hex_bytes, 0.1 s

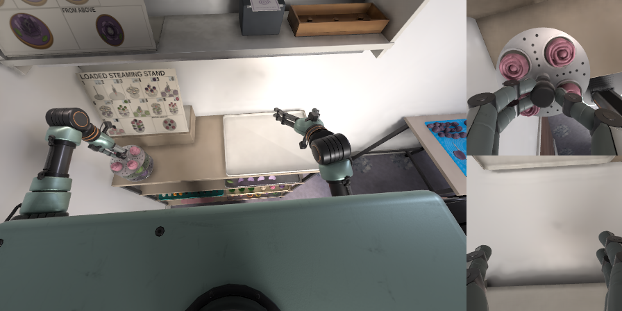R 237 459 404, -7 42 90, -100 0 -7, 126, tips 0 -75 146, 12 74 147, -12 74 147. L -499 612 304, 0 100 0, 98 0 -19, 20, tips 0 19 145, 12 -18 146, -12 -19 146. Base. Camera 1658, 0 90 44, 100 0 0

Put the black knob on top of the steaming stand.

8008008008008008000008008008008008008008008008008037FF813800800800F41800800800800800800800800800800800800
